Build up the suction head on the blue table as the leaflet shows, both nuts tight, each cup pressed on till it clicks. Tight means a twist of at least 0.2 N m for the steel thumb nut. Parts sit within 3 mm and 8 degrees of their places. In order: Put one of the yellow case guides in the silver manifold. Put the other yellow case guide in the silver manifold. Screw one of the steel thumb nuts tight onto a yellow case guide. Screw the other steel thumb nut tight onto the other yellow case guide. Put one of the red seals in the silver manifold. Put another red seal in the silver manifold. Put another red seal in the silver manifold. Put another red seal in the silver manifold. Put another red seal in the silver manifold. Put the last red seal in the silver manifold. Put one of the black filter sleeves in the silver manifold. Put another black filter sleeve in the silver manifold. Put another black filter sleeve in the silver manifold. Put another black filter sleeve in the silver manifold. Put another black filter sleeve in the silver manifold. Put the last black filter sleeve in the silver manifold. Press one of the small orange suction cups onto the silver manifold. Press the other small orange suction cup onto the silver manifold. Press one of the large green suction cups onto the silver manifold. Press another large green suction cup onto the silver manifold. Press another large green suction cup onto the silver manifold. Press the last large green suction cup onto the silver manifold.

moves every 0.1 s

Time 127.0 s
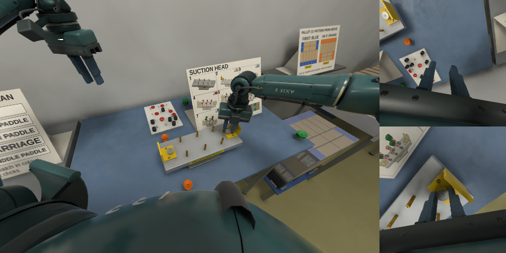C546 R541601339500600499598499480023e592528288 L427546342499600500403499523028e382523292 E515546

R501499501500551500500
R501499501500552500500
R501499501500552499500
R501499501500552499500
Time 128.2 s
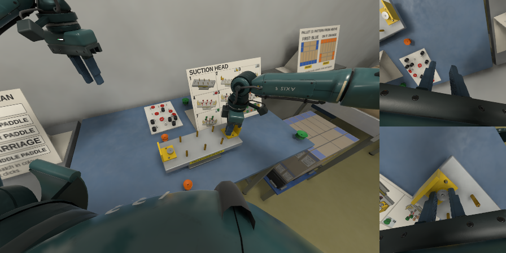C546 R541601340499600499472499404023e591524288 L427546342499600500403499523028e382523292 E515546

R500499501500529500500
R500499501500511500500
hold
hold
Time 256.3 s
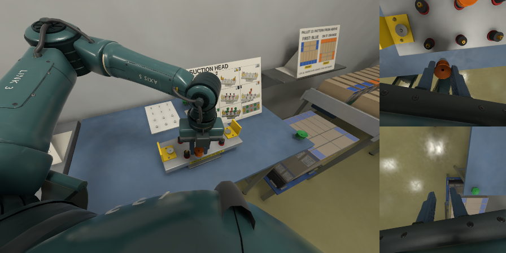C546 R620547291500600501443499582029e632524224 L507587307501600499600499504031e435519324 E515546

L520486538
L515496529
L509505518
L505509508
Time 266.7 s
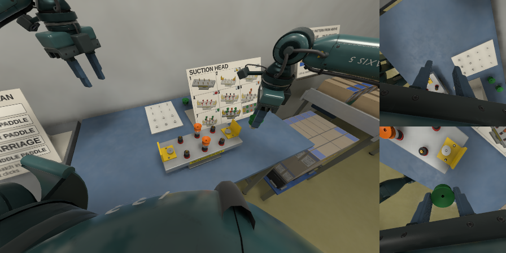C546 R555574326502600501540499592042e607518275 L426546343501600500530499595042e382521290 E515546

R448499488e474491518
R448501487
R449502487
R449504487
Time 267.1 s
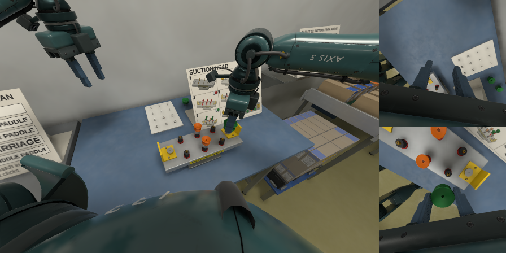C546 R530573320502600501540499592042e594515283 L426546343501600500530499595042e382520290 E515546

R449506488
R450509488
R451514487
R455518489
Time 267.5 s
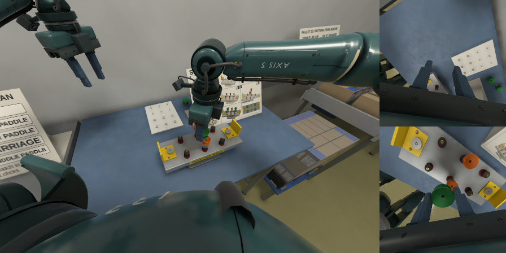C546 R510577315502600501540499592042e578516291 L426546343501600500530499595042e382520290 E515546

R468521492
R482522496
R493517498
R499511499
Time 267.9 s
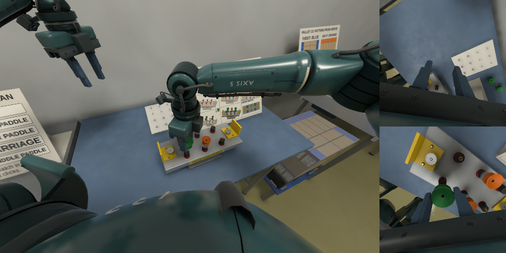C546 R498586312501600501539499592042e569520294 L426546343501600500530499595042e382520290 E515546

R501505500
hold
R500500500
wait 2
R500500500501500500500
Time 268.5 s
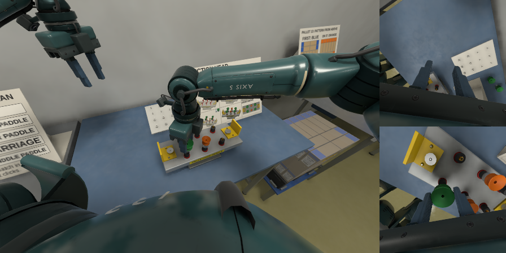C546 R498588312501600501540499592042e569520294 L426546343501600500530499595042e382520290 E515546

R499501500
R499503500501500500500
R499505500
R500505500
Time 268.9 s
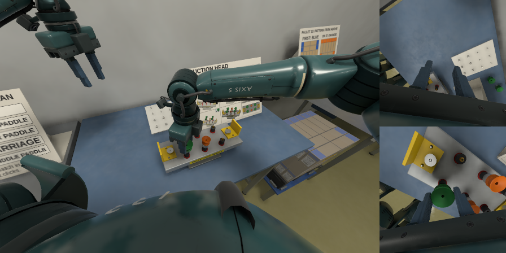C546 R497589312501600502540498592042e569521294 L426546343501600500530499595042e382520290 E515546

R500505500
Re498498500
R500501500
L500500500
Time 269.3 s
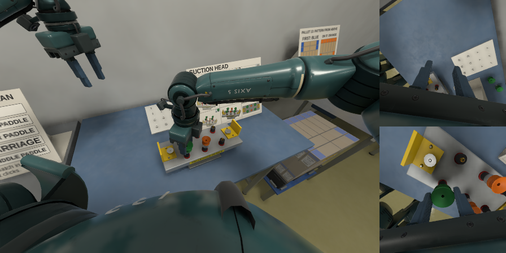C546 R497590312501600502540498592042e569521294 L426546343501600500530499595042e382521290 E515546

hold
R500500500
R500504500
R500507500
R500508500
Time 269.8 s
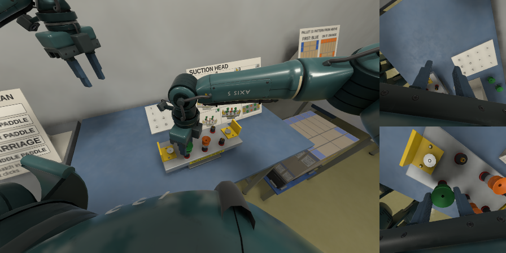C546 R497592312501600502540497592042e569521295 L426546343501600501530499595042e382521291 E515546

R500508500
R500508500
R500507500
R500504500
R500500500
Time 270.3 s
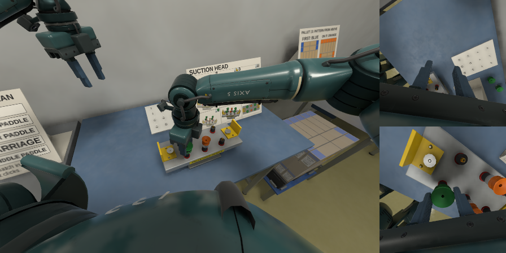C546 R497592312501600502540498592042e569521295 L426546343501600500530499595042e382521291 E515546

R500498500
R500497500
R500496500
hold
hold
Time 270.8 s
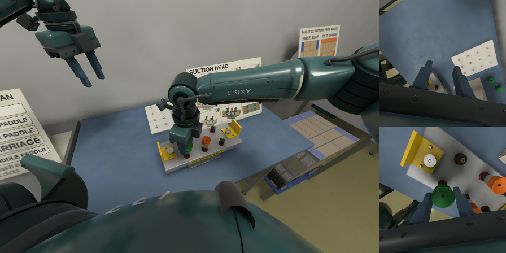C546 R497591312501600502540498592042e569521294 L426546343501600500530499595042e382520291 E515546

hold
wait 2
R500501500
hold
hold
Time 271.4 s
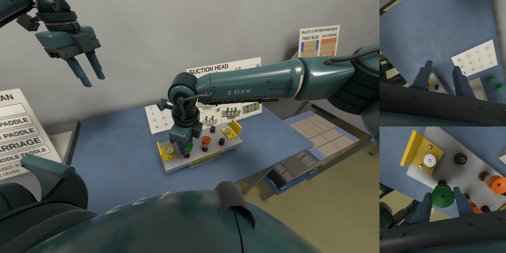C546 R497591312501600502540498592042e569521294 L426546343501600500530499595042e382521290 E515546

hold
hold
R500499500
hold
R500499500
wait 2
R500497500
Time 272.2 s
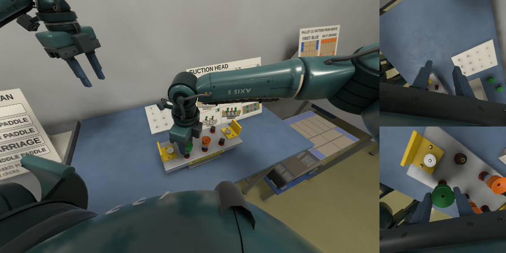C546 R497591312501600502540498592042e569521294 L426546343501600500530499595042e382521290 E515546

R500494500
R500493500
R500495500
R500497500
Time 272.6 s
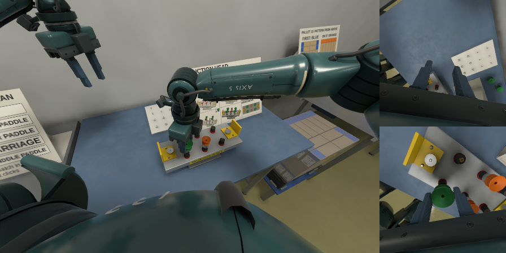C546 R497588312501600502540498592042e569520294 L426546343501600500530499595042e382521290 E515546

hold
R500501500
R500503500
R500505500
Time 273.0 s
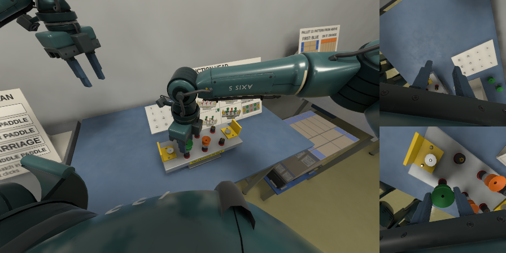C546 R497588312501600502540498592042e569520294 L426546343501600500530499595042e382521290 E515546

R500506500
R500506500
R500505500
hold
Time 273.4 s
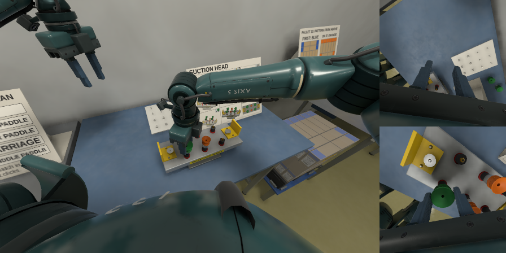C546 R497591312501600502540497592042e569521294 L426546343501600500530499595042e382521290 E515546

R500501499
hold
hold
R500504500
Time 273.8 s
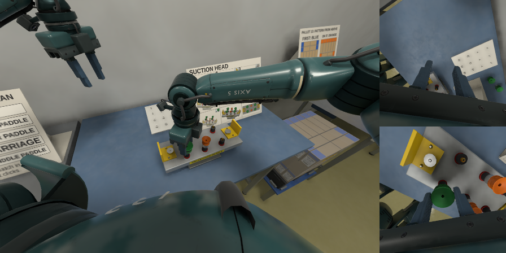C546 R497591312501600502539497592042e569521294 L426546343501600500530499595042e382521290 E515546

R500507500
R500509500
R500511500
hold
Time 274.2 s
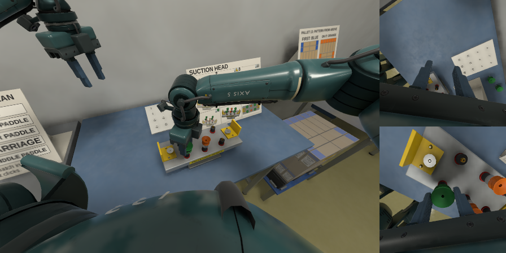C546 R497592313501600503540497592042e569522295 L426546343501600501530499595042e382521291 E515546

hold
R500507500
R500503500
R500500500
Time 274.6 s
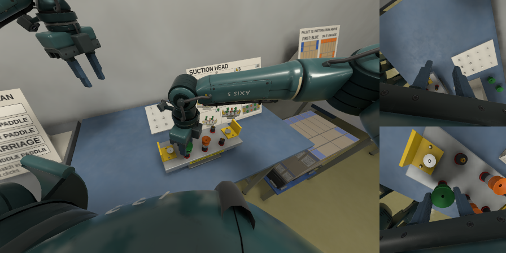C546 R497592312501600503540497592042e569522295 L426546343501600500530499595042e382521291 E515546

R500499500
hold
hold
R500498500
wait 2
R500499500
R500500500500500500515
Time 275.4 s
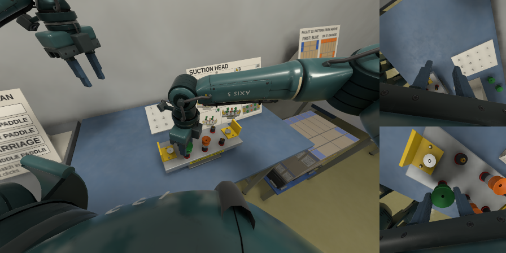C546 R497592312501600503540497592042e569521294 L426546343501600500530499595042e382520291 E515546

R500501500500500500512
hold
hold
hold
hold
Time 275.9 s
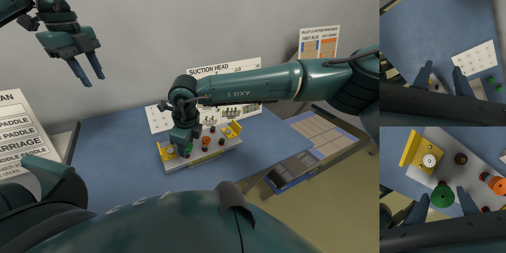C546 R497592312501600503540497592054e569522295 L426546343501600500530499595042e382520290 E515546

R500488500
R500476500
R500472500
R500474500
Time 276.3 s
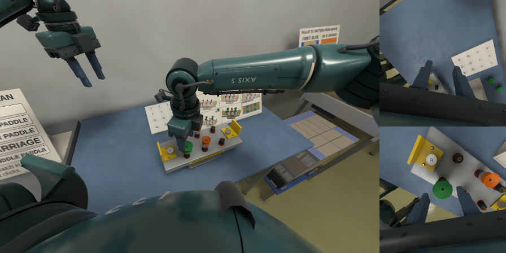C546 R497582312501600503540497592054e569518294 L426546343501600500530499595042e382521291 E515546

R500484500
R500494500
hold
hold
B501499499
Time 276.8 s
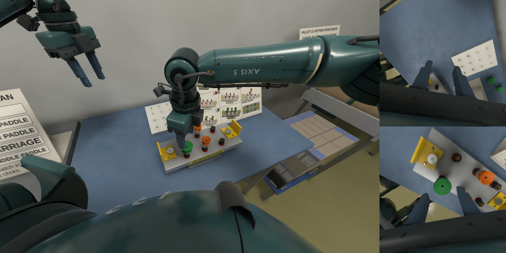C546 R497579312501600503540497592054e569516293 L426546343501600500530499595042e382521290 E515546

B504496491
B509490477
B515483460
R502501501 B520477447
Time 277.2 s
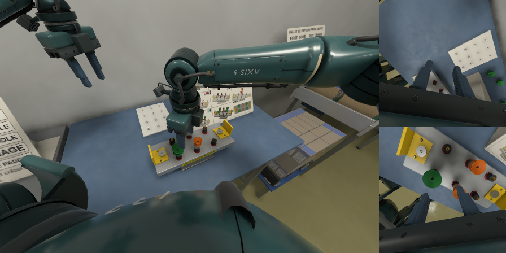C546 R498579312501600503540497592054e573516292 L426546343501600501530499595042e385521294 E515546

B523473438
B525471433
B525471433
B523473437
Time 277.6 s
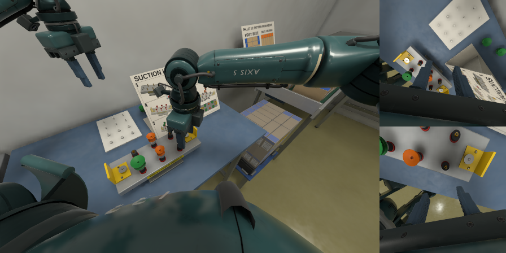C546 R497580312501600503540497592054e569516293 L426546343501600500530499595042e382520290 E515546

B519477447
B515482459
B510489475
hold
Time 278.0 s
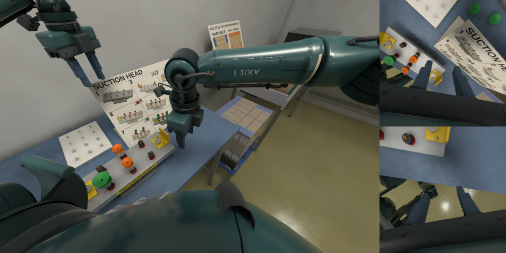C546 R497580312501600502540497592054e569516293 L426546343500600500530500595042e381520290 E515546

hold
hold
hold
hold
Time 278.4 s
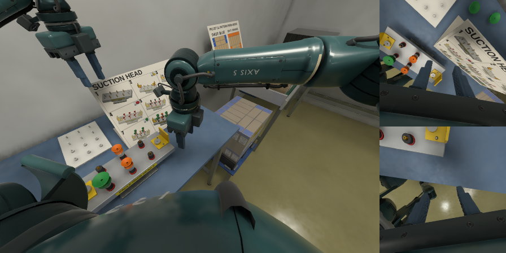C546 R497580312501600503540497592054e569516293 L426546343501600500530499595042e382521291 E515546

hold
hold
R510496498500504500500 L491497495501497499518
R522492496500509500500 L481496491502493498500
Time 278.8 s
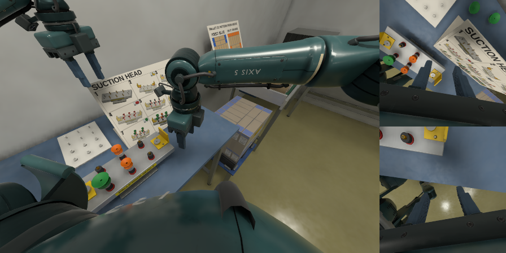C546 R499579312501600502542497591054e571515292 L425545342501600501528499596047e381521289 E515546

R533488494500514500500 L468502489502489497500
R541485493500517500500 L457511489502487496500
R545484492499518501500 L454519494503486495500
R546484491499519501500 L455525500503485495500
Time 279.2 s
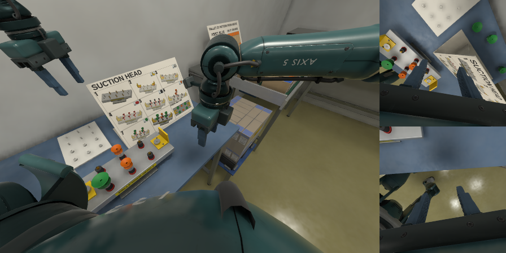C546 R516573309501600502562498578054e587511286 L408549338507600506510494599060e374532278 E515546

R546485491499519500500 L457529506502485495500
R546485491500519499500 L460533510502485495500
R546484491500519500500 L465536516502486495500
R546484492499519500500e534494466 L469537521502486495500
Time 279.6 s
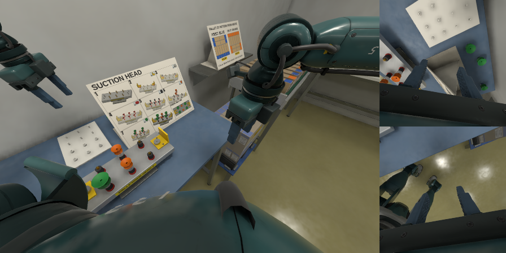C546 R536566305501600502582498557054e605509273 L391564343514598511487491599060e371539269 E515546

R547485493499519500500 L476537528502485495500
R547485492499519500500 L482537534502485494500
R547485492499519500500 L490536538501486494500
R547486492499519499500 L499536539501486494500
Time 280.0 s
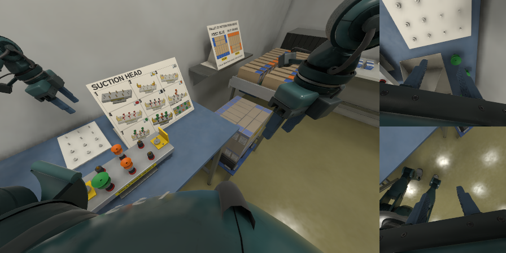C546 R557559301500600501595500530054e618509257 L382580356520597516465492593060e372537274 E515546

R547486492500519499500 L508536539501485494500
R547486492500518500500 L516536537501486493500e514491529
R547486492499518500500 L521537533501486493500e514494529
R548487492499519499500 L521537528501486493500e514498525
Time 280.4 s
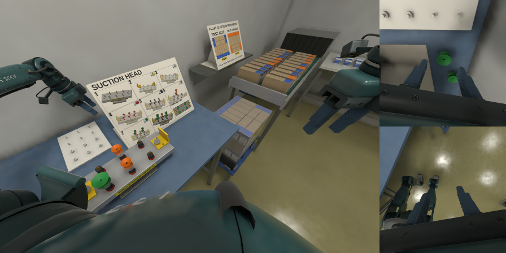C546 R577553297500600500600500502054e626513242 L387596372525594521445496583060e377534286 E515546

R547487492500519499500 L517531518501490495500
R547487492500519500500e508506473 L511522510501493496500
R548488491499519500500 L506511505
R548490491499519499500 L503503502
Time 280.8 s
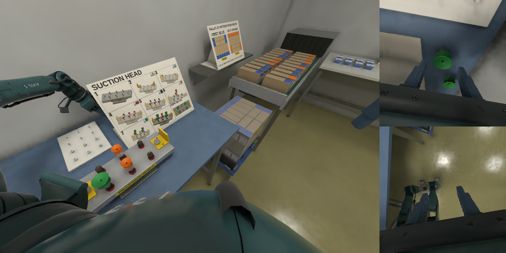C546 R596548294500600500597500476054e630516230 L392607377528593525435499576060e381535292 E515546

R547493491500519499500 L502500500500500500500
R545496492500518500500
R535501495500514500500 L500500500
R522507497500510499500
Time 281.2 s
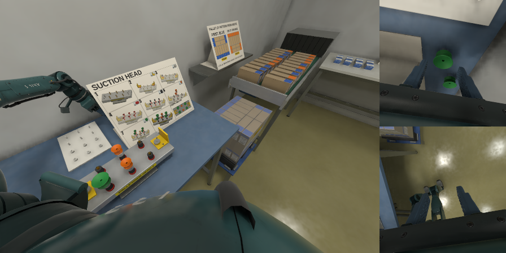C546 R617546290499600500586500449054e632521223 L393607377528593525435499576060e380535292 E515546

R510506499
hold
hold
hold
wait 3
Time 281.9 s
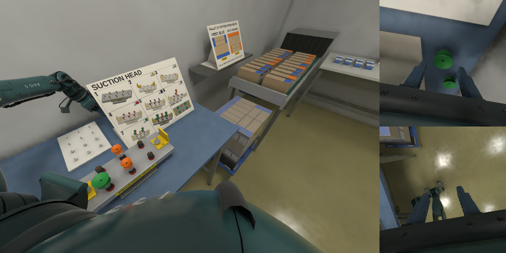C546 R619547290500600499584499445054e632522222 L393607377528593525435499576060e381535292 E515546

R499499501
hold
R500500500
hold
L500502500
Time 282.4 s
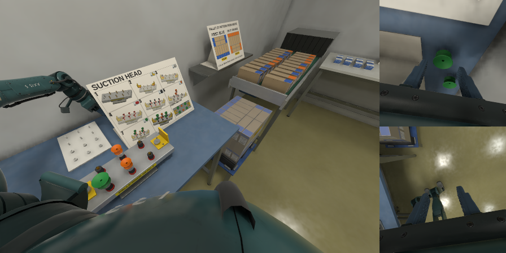C546 R619547290500600500584499445054e632522222 L393607377528593525435499576060e381535292 E515546

L502510502
L505518504
L506518505
L504514504
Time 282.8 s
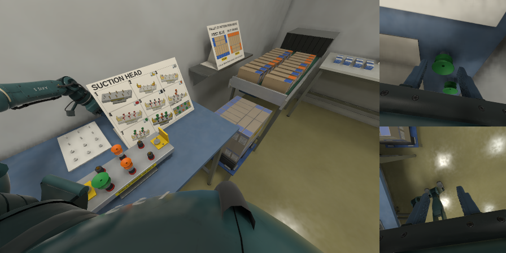C546 R619547290500600500584499445054e632522222 L394612378528593525435499576060e383536295 E515546

L502508502
L502503501
hold
L500500500
